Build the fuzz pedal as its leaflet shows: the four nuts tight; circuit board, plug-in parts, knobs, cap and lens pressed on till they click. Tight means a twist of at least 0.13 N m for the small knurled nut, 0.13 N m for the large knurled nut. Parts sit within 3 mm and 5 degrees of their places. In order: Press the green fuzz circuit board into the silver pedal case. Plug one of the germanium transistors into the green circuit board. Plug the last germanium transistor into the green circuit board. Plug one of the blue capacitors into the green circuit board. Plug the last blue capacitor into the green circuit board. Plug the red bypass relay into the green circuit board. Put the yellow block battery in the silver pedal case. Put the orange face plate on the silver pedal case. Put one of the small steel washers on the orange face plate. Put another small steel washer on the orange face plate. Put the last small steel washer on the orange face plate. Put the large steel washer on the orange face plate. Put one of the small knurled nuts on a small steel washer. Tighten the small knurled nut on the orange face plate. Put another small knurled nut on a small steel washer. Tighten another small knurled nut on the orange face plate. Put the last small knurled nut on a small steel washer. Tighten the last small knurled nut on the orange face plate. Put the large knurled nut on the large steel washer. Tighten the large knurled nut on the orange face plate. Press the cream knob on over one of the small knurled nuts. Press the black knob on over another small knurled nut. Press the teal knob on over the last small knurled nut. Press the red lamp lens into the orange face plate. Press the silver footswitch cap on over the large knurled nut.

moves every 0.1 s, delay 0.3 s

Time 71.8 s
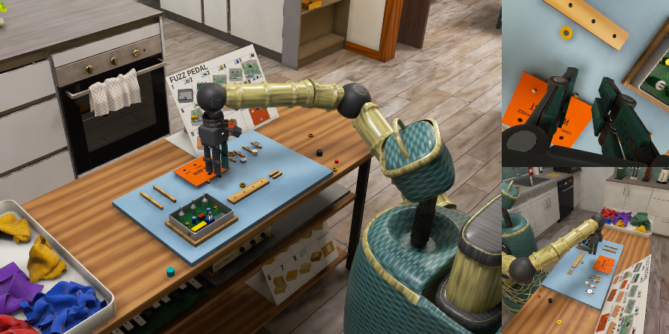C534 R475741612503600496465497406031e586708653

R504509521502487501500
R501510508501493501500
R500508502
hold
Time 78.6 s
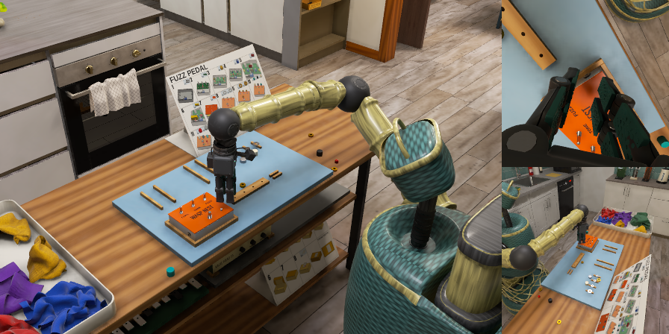C534 R483740576500600500472500404028e582695643

R499503535501551500500e518486500
R499502532501551500500e515486498
R498502531501551500500e515486497
R499503532500551500500e514486495
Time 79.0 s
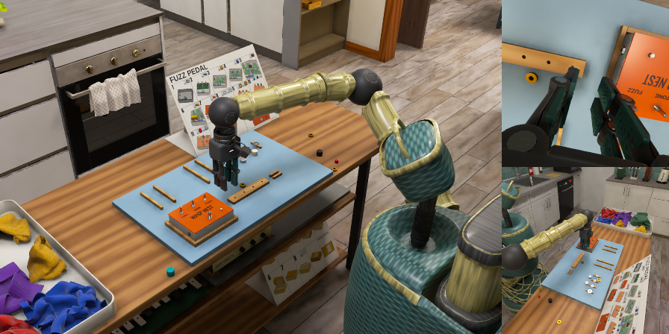C534 R482742592500600500414500449028e590689644

R499503531500551500500e512485494
R499501530501551500500e511485493
R500501529501551500500e509485493
R500502530501550500500e508486492
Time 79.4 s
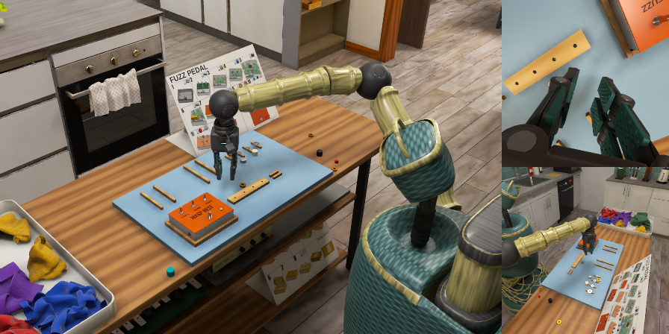C534 R481743606500600499403500523028e596684642

R499503531501550500500e506487491
R499502531500551500500e504487490
R498502532500552500500e503488490
R499503534501551500500e501489490
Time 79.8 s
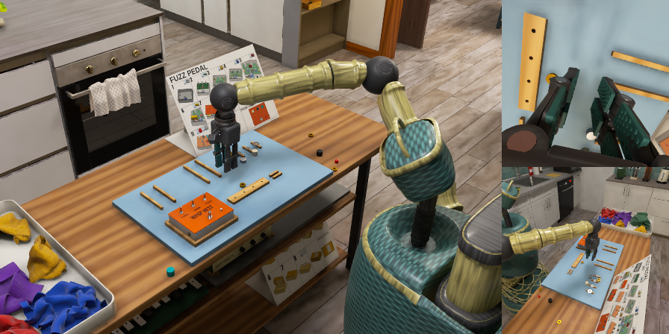C534 R481744617500600500437500578028e598679640

R499504536501550500500e500490490
R499503538501549500500e498492491
R500502537501543500500e497495493
R499502533501534500500e497497495
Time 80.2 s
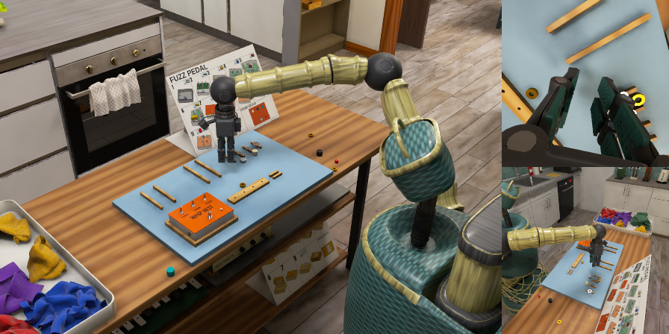C534 R480745633500600500518500598028e599673635

R500504524501524500500
R500507515500514500500
R500507508500507500500
hold
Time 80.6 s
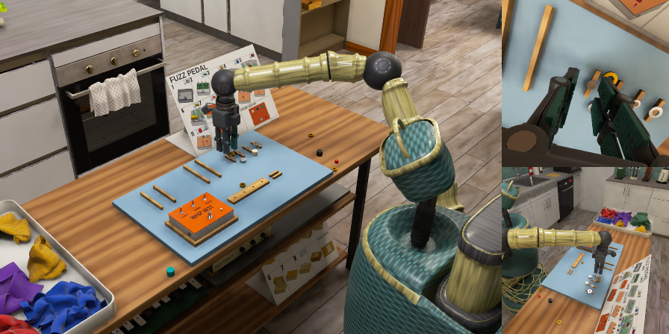C534 R480747647501600500566500576028e598672633

hold
hold
hold
R500510500500500500496
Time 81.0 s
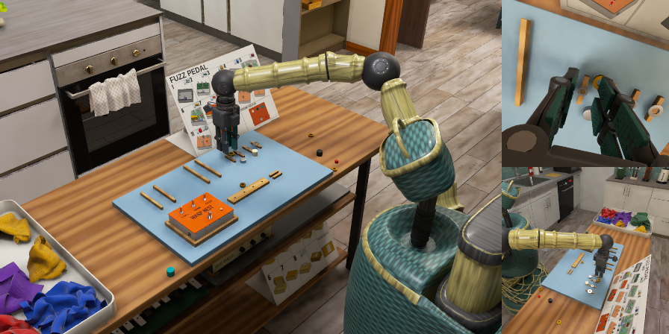C534 R480748649501600500570500571028e597672633

R500518499
R500519500
R500513500
hold
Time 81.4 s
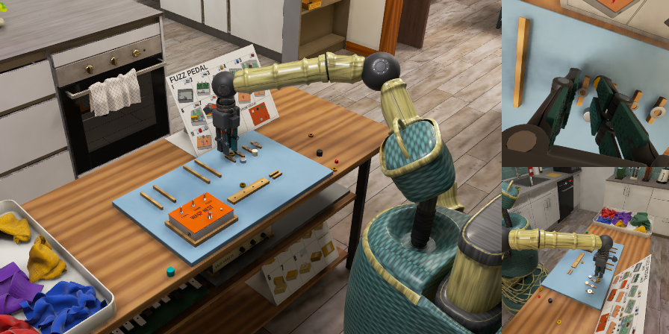C534 R480751649501600500570500571024e597673633

R500502500
R500500500500500500486
hold
hold
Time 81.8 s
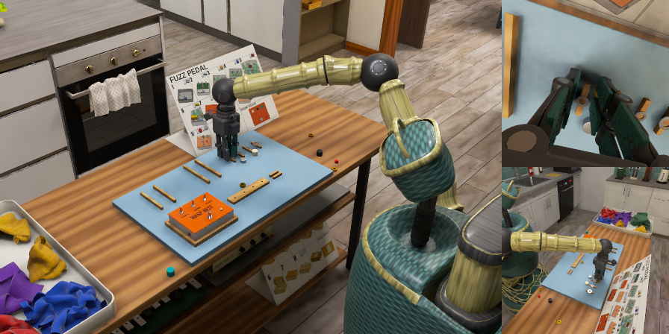C534 R480756649501600500570500571024e596674634

R500500499
hold
R500500500500499500494
R500500500
hold
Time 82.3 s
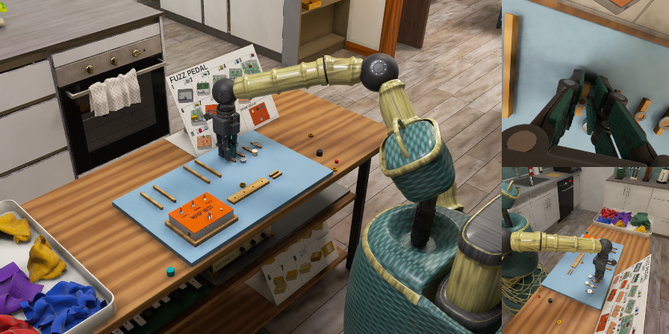C534 R480756649501600500570500571015e596674634

hold
R499489497e502498499
R496479491e500494494
R489479473e493490486
R482487454501500500500e486489480
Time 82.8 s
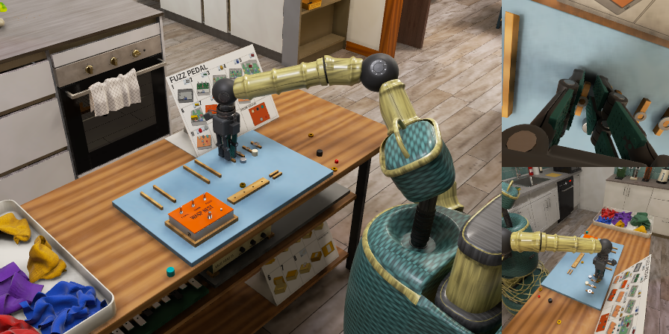C534 R480756649501600500570500572015e597674634

R477490442e481488475
R476489437e478488472
R476489435e477488471
R476490434e476490469
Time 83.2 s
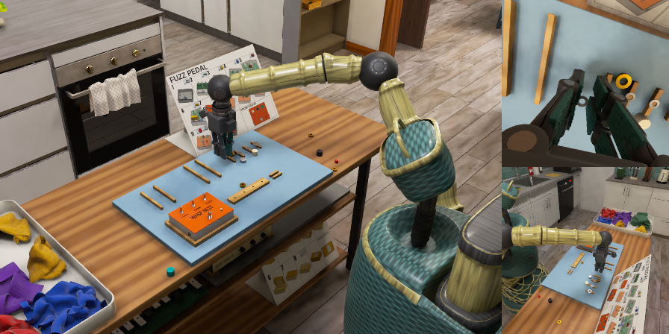C534 R474748635500600501570499572015e591669626

R476490435e476492469
R476491436e475494468
R476490436e475495467
R477490439e476497467
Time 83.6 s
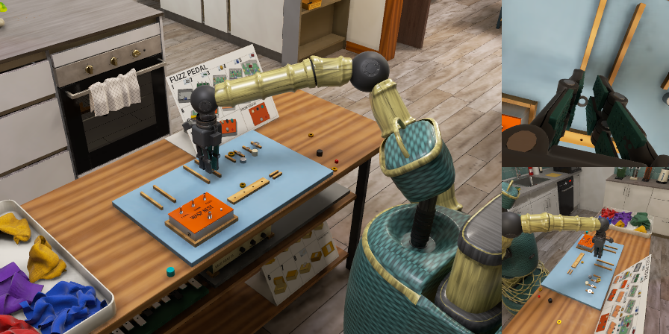C534 R465744607501600501570499572015e581665612

R479491445e478498469
R482493452e481500473
R485495460
R488498469
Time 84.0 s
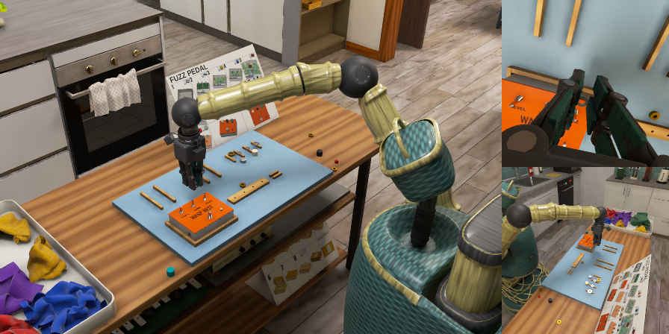C534 R455739580501600501570499572015e571663597

R492503480
R497509491
R499507498
hold
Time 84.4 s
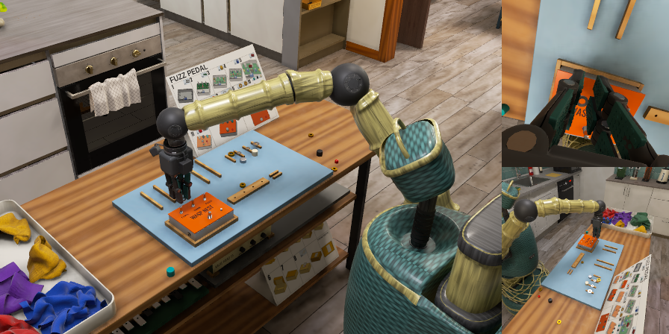C534 R449738566501600501570499572015e566663590

hold
hold
R500501500
R499502501
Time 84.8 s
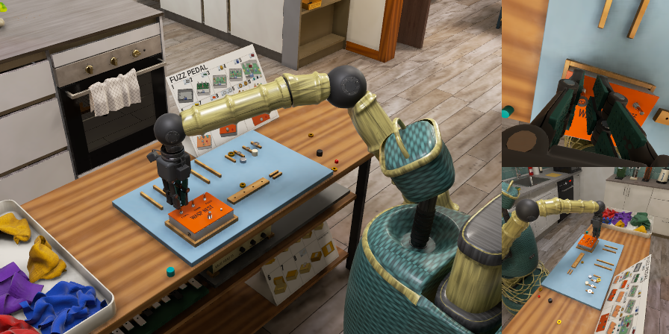C534 R448740563500600500570500572015e564664589

R499504501
R499506500
R500508500
R500509500
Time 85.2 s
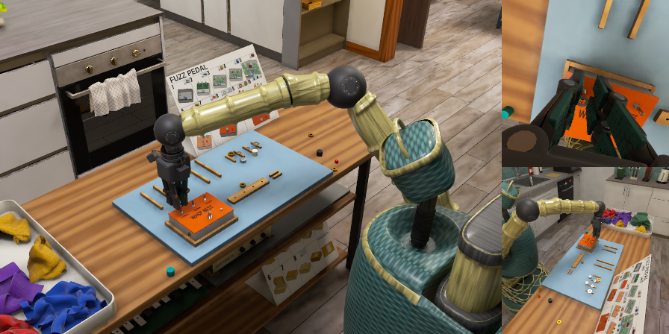C534 R448741564500600500570500572015e564664589

R500509500
R500508500e498503505
R500505500e499503505
Re500501502
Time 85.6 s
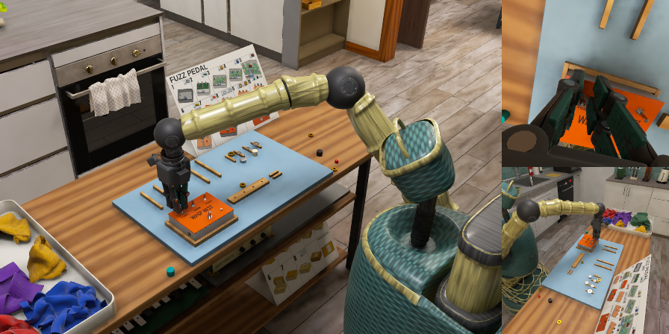C534 R448745564500600500570500572015e563665589

hold
hold
R500500500500500500515
R500500500500500500508
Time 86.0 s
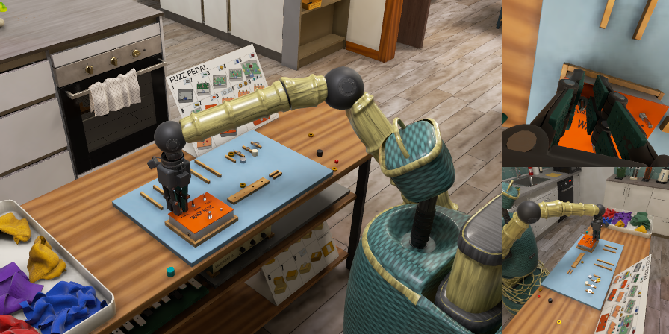C534 R448746564500600500570500572015e563665590

hold
hold
R500498500
R500487500
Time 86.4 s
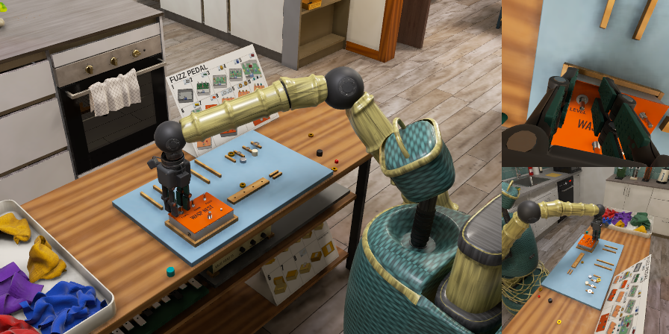C534 R448746564500600500570500572026e563665590

R501475502
R507468514
R514470529500500500505
R520484547e525495528
